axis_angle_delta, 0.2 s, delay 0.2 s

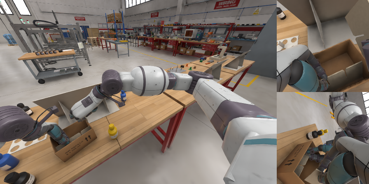R 632 -3 1040, 55 18 -82, -23 97 6, 0, tips 21 49 153, 31 66 154, 5 68 154. L 621 119 932, -31 -27 -91, -90 -22 37, 0, tips 22 -50 153, 29 -68 154, 6 -68 154. Base. Head -34 34. Camera 209 -50 1411, 68 -46 -57, -56 -83 0

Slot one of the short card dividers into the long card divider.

right position: 0.4 -1.4 0.5; rotation: -0.19 0.98 -0.01 13.4; thumb: 0.1 1.3 -0.4; index: -0.2 -1.1 -0.4; middle: 0.1 -0.4 -0.2
left position: 0.5 0.2 0.2; rotation: 0.24 -0.97 -0.01 8.7; gripper: 0.0; thumb: 0.2 -1.6 -0.6; index: 0.0 1.2 -0.5; middle: 0.0 0.5 -0.2
base: 0.0 0.0 0.0
